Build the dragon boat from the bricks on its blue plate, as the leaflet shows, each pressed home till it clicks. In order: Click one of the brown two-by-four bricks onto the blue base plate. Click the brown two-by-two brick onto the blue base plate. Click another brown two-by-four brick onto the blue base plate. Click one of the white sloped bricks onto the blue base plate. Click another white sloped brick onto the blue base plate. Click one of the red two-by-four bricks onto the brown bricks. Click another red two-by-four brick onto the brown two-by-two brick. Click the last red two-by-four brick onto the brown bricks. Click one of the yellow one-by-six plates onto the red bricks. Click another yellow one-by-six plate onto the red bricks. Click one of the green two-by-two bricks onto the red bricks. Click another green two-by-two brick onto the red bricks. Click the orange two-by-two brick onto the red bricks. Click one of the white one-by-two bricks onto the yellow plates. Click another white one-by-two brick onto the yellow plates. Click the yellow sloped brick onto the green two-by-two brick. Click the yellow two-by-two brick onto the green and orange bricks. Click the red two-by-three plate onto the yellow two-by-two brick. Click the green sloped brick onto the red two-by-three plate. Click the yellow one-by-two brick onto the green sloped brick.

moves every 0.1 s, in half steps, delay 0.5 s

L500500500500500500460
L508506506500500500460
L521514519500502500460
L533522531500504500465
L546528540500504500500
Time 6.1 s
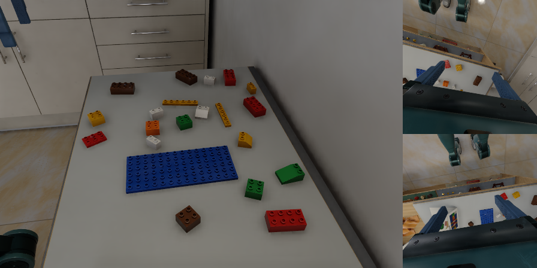C541 R417550316500600500479500598110e425530250 L408562391499600500476500597110e340512423

L555534545500504500500
L561540552500504500500
L565544559500504500500
L568546562502504499500
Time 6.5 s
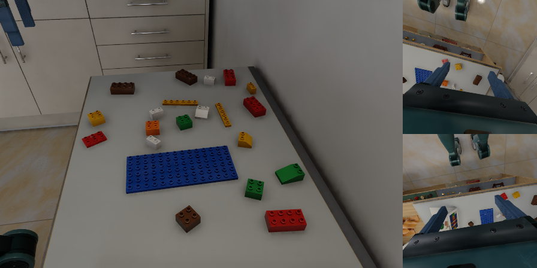C541 R416550316500600500479500598110e425530250 L411565395499600500477500597080e342513423

L570548566501506497500
L569548564499506498500
L566550561499504498500
L560554554502504499500
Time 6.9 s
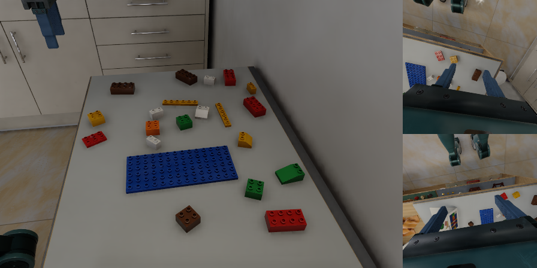C541 R416550316500600500479500598110e425530250 L424573405498600500480500598063e351516423

L546560544502504499500
L535564531501504497500
L521560519501504497500
L508552506
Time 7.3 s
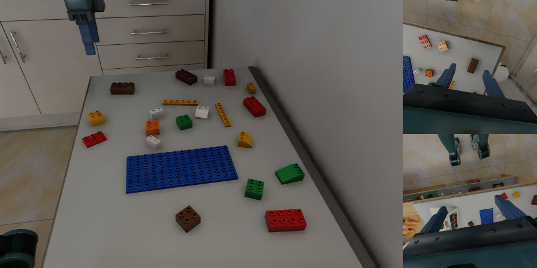C541 R416550316500600500479500598110e425530250 L438583418499600499484501599063e363523422

L500534500500502500500
L499514498500502500500
L500502500
hold
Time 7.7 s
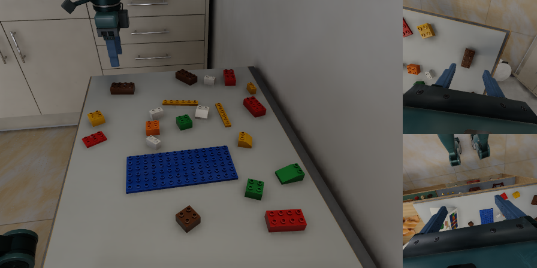C541 R417550316500600500479500598110e425530250 L446596425499600500487500599063e372530421

L500500500500500500488
L499506498500502500500
L500516494500504500500
L499528492500506500500
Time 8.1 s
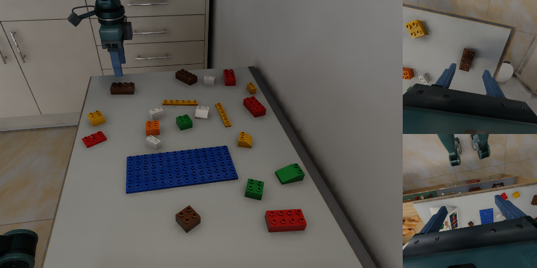C541 R416550316500600500479500598110e425530250 L446600425499600500488500599063e372532421

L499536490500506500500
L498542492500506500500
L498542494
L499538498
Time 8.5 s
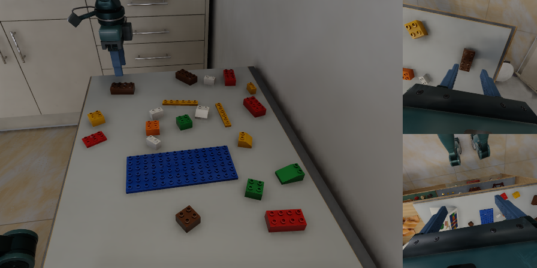C541 R416550316500600500479500598110e425530250 L446602425499600500489500599051e372532421

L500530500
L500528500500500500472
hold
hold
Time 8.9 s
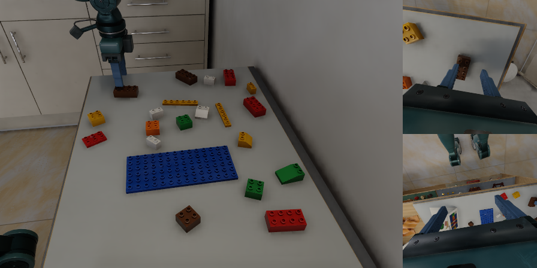C541 R416550316500600500479500598110e425530250 L445610423499600500493499600051e373535422

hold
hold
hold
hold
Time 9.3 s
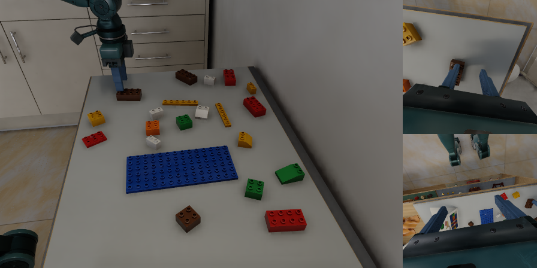C541 R416550316500600500479500598110e425530250 L446611422500600499494501600038e373536422

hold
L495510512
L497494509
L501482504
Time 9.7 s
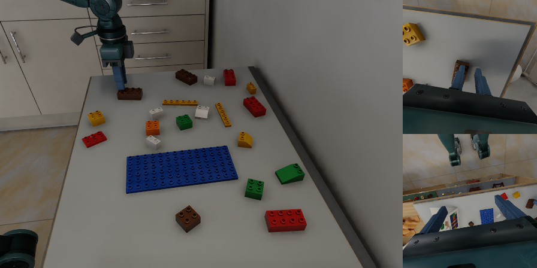C541 R416550316500600500479500598110e425530250 L446611421500600498494502600024e374536422

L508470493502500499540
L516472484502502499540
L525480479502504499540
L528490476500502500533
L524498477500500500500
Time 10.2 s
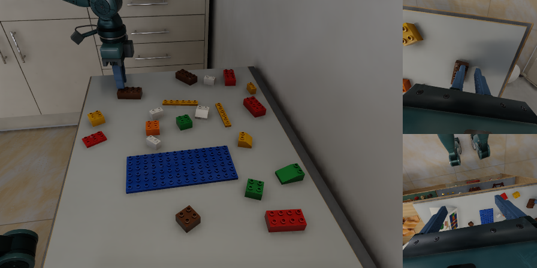C541 R417550317500600500478500598110e425530250 L446610422499600500493500600023e373535422

L512502486
hold
L500500500
hold
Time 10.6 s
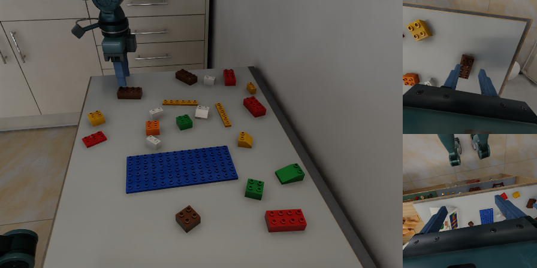C541 R416550316500600500478500598110e425530250 L450605418499600500495500600051e377534418

hold
hold
L498512501500502500500
L498522501500506500500
L499534503500506500500
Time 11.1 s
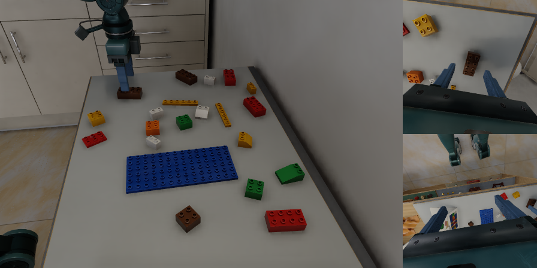C541 R416550316500600500478500598110e425530250 L452605416499600500495500600066e378534417

L501536504500504500500
L499534504
L501524502500502500500
L500516500
hold
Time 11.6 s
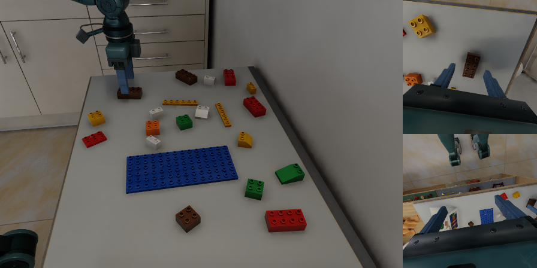C541 R416550316500600500479500598110e425530250 L452609417499600500498500600066e379535418

L500500500
hold
L500500500500500500460
L500500500500500500460
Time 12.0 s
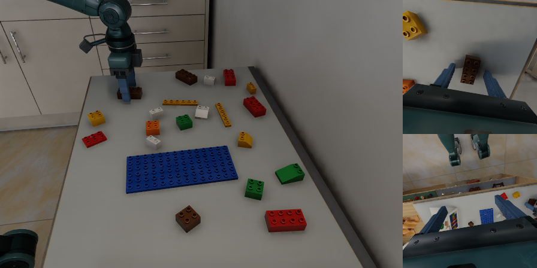C541 R417550316500600500479500598110e425530250 L452615417499600500499500600066e380538418

L500500500500500500461
hold
hold
hold
hold
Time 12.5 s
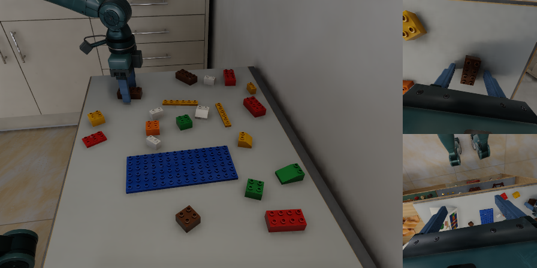C541 R417550316500600500479500598110e425530250 L452615417499600500499500600056e380538418

hold
hold
hold
L500488500
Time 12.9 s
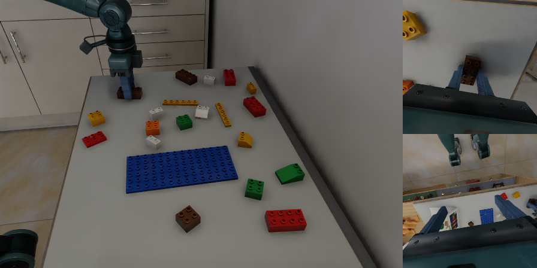C541 R416550316500600500479500598110e425530250 L452615417499600500499500600031e380538418

L500474500500498500500
L497464499500492500500
L494460500500486500500
L482460502500480500500
L469460502500476500500
L454466500500472500500
L444474501500470500500
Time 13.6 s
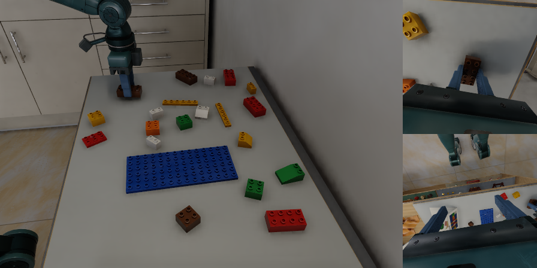C541 R417550316500600500479500598110e425530250 L452611417499600500498500600031e379536418

L437484501498468501500
L434488503499466503500
L430490504499464503500
L429490502501464502500
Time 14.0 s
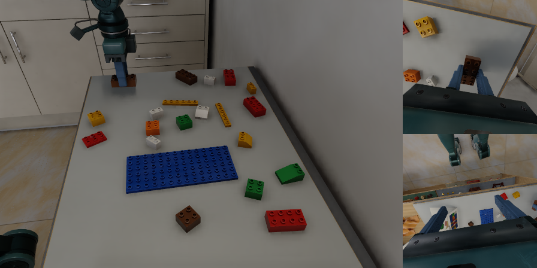C541 R417550316500600500479500598110e425530250 L447603417500600500483500598031e372530420

L427492503500464500500
L427490503500464500500
L428490505500462500500
L430490506501464502500
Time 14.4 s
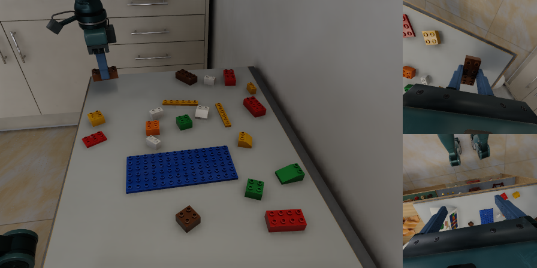C541 R417550316500600500479500598110e425530250 L434599418499600500460500592031e359526426

L430492506499464503500
L434494503499464503500
L439494501501466502500
L446494501501468502500
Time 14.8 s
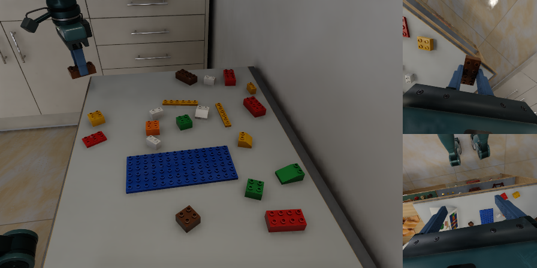C541 R416550316500600500479500598110e425530250 L418597418500600500437500578031e344525431

L450494502500470500500
L454496502500472500500
L463496502500474500500
L472496503501478502500
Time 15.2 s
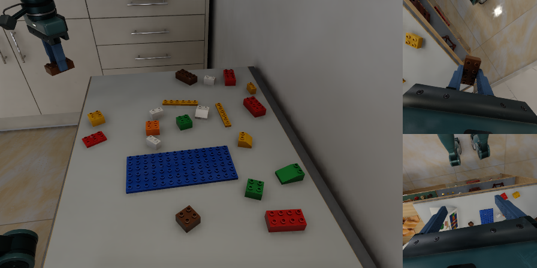C541 R416550316500600500479500598110e425530250 L404596419499600499419500559031e330528434

L484498501
hold
L498500501
L500500500500498500500
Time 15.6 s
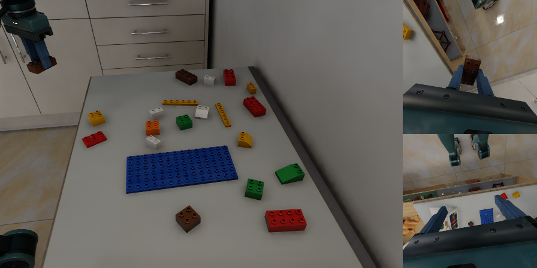C541 R416550316500600500479500598110e425530250 L394595419500600499408500540031e320534436

L500500500
hold
hold
B500501495
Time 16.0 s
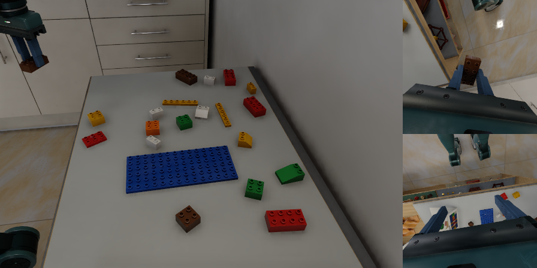C541 R417550316500600500479500598110e425530250 L391594420499600500406500533031e318536436

B501504487
B502507477
B502510467
B502512458
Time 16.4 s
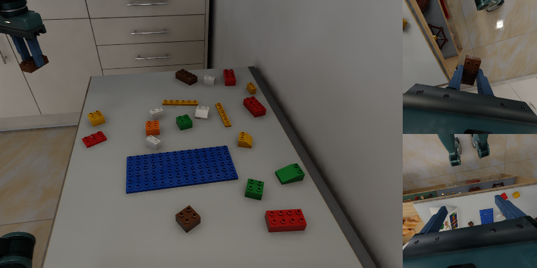C541 R417550316500600500479500598110e425530250 L391594420499600499405500532031e318536436

B503515449
B504517442
B505519434
B505521428
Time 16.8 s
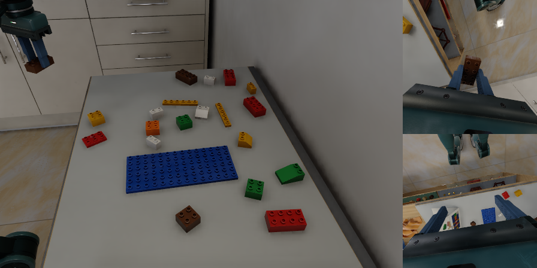C541 R417550314500600500484500599110e421530247 L398594418499600499407500538031e326536439

B506522424
B506523420
B506524418
B506524415
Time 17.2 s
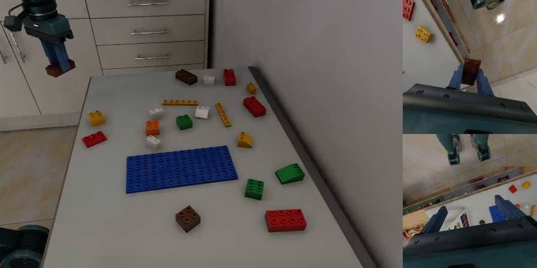C541 R417550306500600500501500600110e410530239 L416594413499600500415500553031e349536445

B506524415
B507524416
B506524419
B506523421
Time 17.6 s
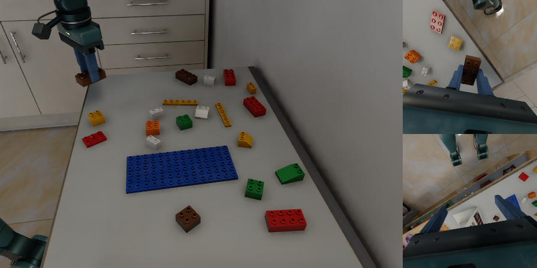C541 R416550296500600500524500597110e394530233 L439594400499600500429499571031e381536447

B505521426
B505520430
B505518437
B504516445
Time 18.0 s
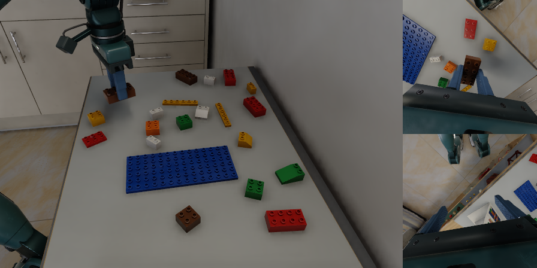C541 R412550285500600500547500588110e375530229 L459594381499600500449499586031e414535440

B503514452
B502511462
B502508471
B501506480
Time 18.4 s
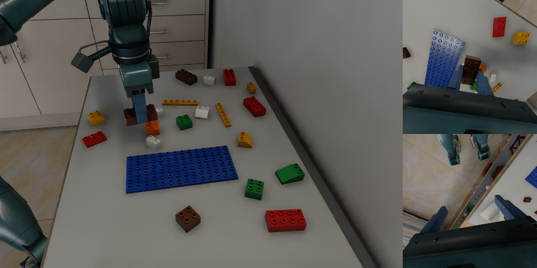C541 R407550278500600500564500577110e359530230 L472594362499600500467499594031e440535429

B500503490
hold
hold
hold
